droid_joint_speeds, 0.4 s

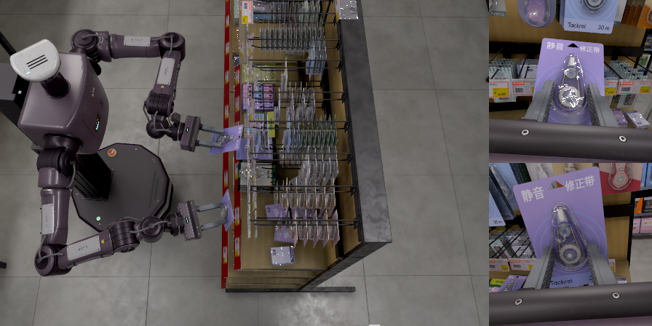R joints 19 78 9 109 -40 -1 94, 613 -358 1216, 92 35 -18, 33 -94 -11, 40. L joints 84 13 -76 106 -52 -88 127, 578 -86 1159, 99 -9 -7, -9 -100 -1, 40. Torso joints 679. Base. Camera 689 -689 2490, -1 37 -93, 100 8 2

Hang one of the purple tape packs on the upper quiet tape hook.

[0.00, 0.00, 0.00, 0.00, 0.00, 0.00, 0.00, 0.70, 0.80, -0.26, -0.88, -0.32, 0.42, -0.18, 0.49, 0.69, 0.000, 0.000, 0.000, 0.000]
